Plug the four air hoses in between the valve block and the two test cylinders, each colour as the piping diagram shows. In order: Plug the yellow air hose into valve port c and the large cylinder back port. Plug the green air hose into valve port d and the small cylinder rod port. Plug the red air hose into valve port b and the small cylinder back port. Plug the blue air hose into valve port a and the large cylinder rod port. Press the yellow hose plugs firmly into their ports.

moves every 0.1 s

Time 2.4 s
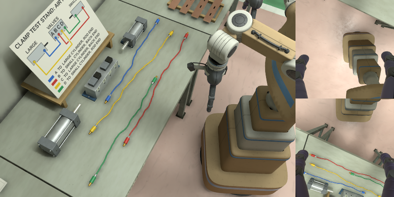C559 R601723474500600500495500400126t500426646i500574647e632657522 L556727394500600500505500600126t500575646i500426647e610666377

R501499500 L502499500
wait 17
Rt500501500i500499500 L502499500500496500500t500499500i500501500
R502499500500504500500t500512500i500488500e502499499 L502499500500478500500t500488500i500512500e500500501
R502499500500508500500e505498499 L501500500500459500500e502499500
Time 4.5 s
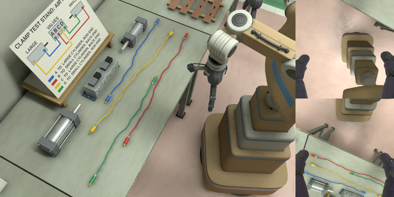C559 R601723474500600500493500400125t500429647i500570647e633657522 L556727394500600500492500600125t500571646i500429647e610666377

R502499500500510500500t500511499i500489499 L502499499500449500500t500489500i500511500e502498500
R501499500500510500500t500507499i500490499 L502499499500446501500t500493500i500511500e501498500
R501499499500510500500t500506500i500489500 L501499499500446501500t500494500i500511500e502498500
R501499499500510500500t500505500i500488500e502499499 L501499500500446500500t500495500i500511500e502498501
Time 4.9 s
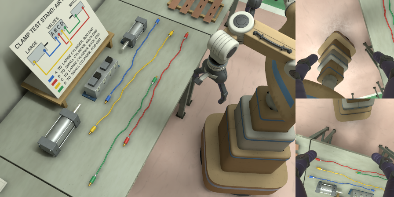C559 R601723474501600500479500402096t500442646i500555646e633657522 L556727394500600500426500567097t500558647i500445647e611665377

R502499500500509501500t500506500i500488498 L502499500500447500500t500494500i500511500e501499502
R502499500500509501500t500507500i500488494 L502499500500447500500t500493500i500511496e499501502
R501499500500510500500t500508500i500487488 L502499500500447500500t500492500i500511492e499501502
R501499500500510500500t500508500i500487486 L501499500500447500500t500492500i500513485e498501502
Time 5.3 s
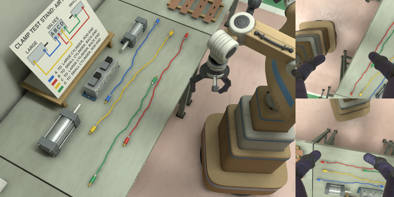C559 R602723474500600500465500406072t500450646i500539641e634657522 L556727394500600500400500496074t500550646i500459643e612664377

R501499500500509500500t500508497i500489490 L501499500500446500500t500492496i500511487e498501502
R501499500500509500500t500508493i500490495 L502499500500446500500t500492494i500510492e498502502
R502499500500510500500t500508490i500492499 L502499500500447500500t500492491i500509497e498501502
R502499500500510500500t500512487 L502499500500446500500t500489487i500505499e498501502
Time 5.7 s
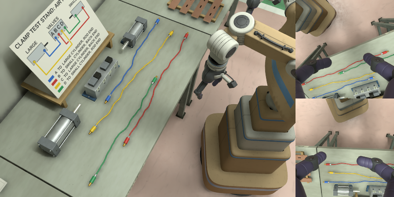C559 R601723474500600500453500412048t500461640i500526631e633657522 L556727394500600500431500427050t500539641i500472631e612664377

R501499500500510500500t500511491 L502499499500446500500t500490489i500505499e498501502
R501499500500509500500t500508495 L502499499500449500500t500492494e498502502
R502499499500506500500t500506498 L501499500500468500500t500494498i500502500
Rt500505499 Lt500495499
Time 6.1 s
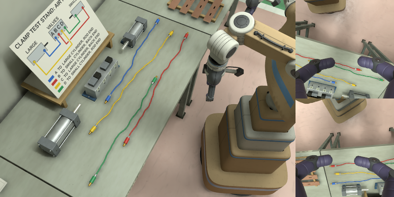C559 R601723474500600500442500418034t500473630i500523631e632657522 L556727394500600500490500400035t500528630i500477630e612665377

R501499500t500497502i500496498 L502500500500498500500t500505503i500503499
Rt500502500i500500499 Lt500497500i500500501
Ri500501500 Li500499500
R502499500 Li500499500
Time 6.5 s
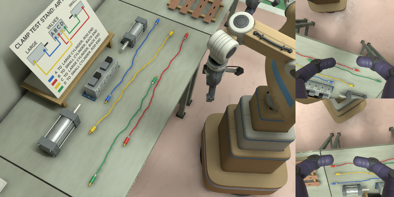C559 R601723474500600500442500419030t500475630i500522630e632657522 L556727394500600500492500400031t500525631i500477631e612665377

hold
L502498500
L503498500
hold
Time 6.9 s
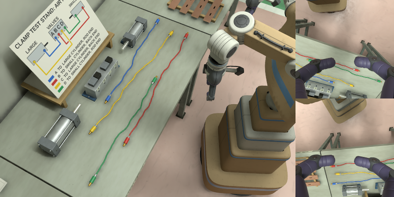C559 R601723474500600500442500419030t500476630i500523631e632657522 L556727394500600500492500400029t500523630i500477630e612665377

hold
hold
B501501499
B505505496
B511510491
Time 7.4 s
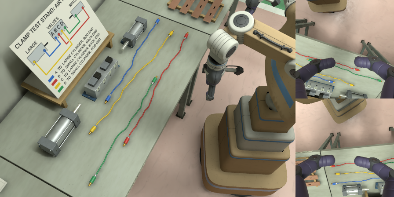C559 R601723474500600500441500419030t500476630i500523631e632657521 L555726394500600500491500400029t500523630i500477630e611665376

B518516486
B524521481
B528526477
B534531472
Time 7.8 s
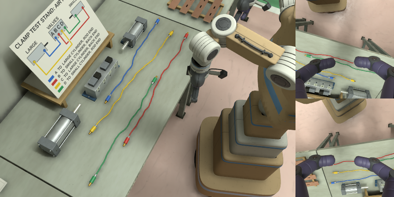C559 R591723468500600500437500423030t500476630i500523631e626657515 L541727391500600500485500401029t500523630i500477630e597665371

B538534469
B542537466
B545539464
B548541463
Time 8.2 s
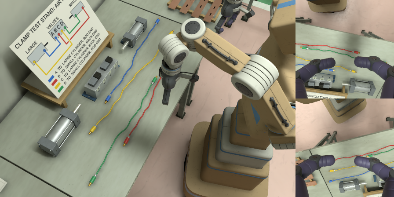C559 R576723461500600500429500429030t500476630i500523631e616657504 L518727389500600500475500403029t500523630i500477630e573665364

B549543461
B550544460
B549543461
B547541463
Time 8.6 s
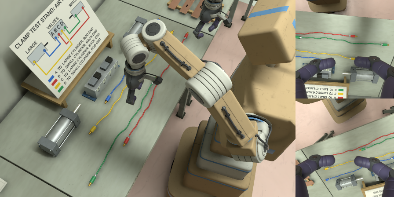C559 R556723454500600500422500438030t500476630i500523631e602657493 L491727389501600500465500407029t500523630i500477630e543665358

B545539464
B542537466
B539534469
B535531472
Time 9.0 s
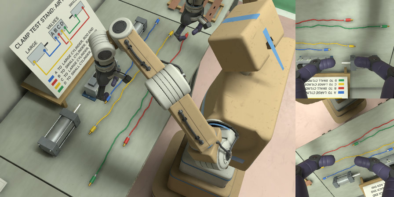C559 R540723450500600500416500446030t500476630i500523631e589657484 L469727392500600500456500410029t500523630i500477630e517664356

B530527476
B524522481
L504498500 B519517485
B512511490
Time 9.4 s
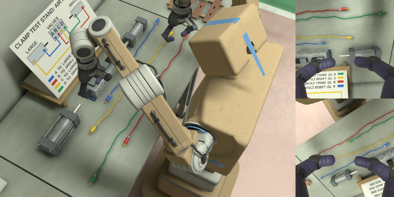C559 R531723449501600500413500450030t500476630i500523631e580657480 L457727394501600500451500413029t500523630i500477630e501664356

B506506495
hold
hold
hold
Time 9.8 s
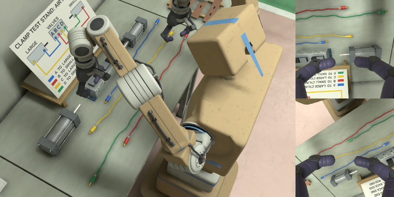C559 R531723449500600500413500451030t500476630i500523631e579657479 L456726395500600500451500413029t500523630i500477630e499664356

hold
hold
hold
hold
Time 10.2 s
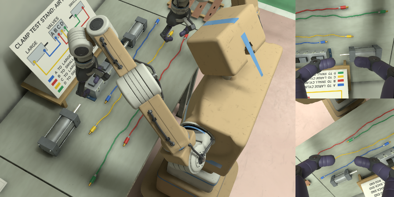C559 R530723449500600500413500451030t500476630i500523631e579657479 L456727395500600500451500413029t500523630i500477630e499665356

R503511514502505500500e503502507 L500510499500493502500
R503522528504510500500e504505517 L498521498499486504500e484505488
R503527534504512500500e500509522 L497526499499483504500e484506487
R503527534504512500500e498511523 L498526500499482505500e486506490
